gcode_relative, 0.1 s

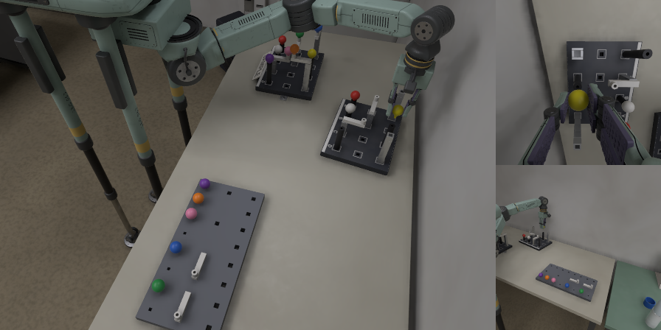R 836 28 173, 0 0 -100, -99 12 0, 27. Base. Camera 667 -814 876, -19 60 -78, 96 28 -1

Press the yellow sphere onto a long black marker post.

G91 G1 X0.1 Y0.8 Z-1.5 A0.0 B0.0 C0.0 S0.0
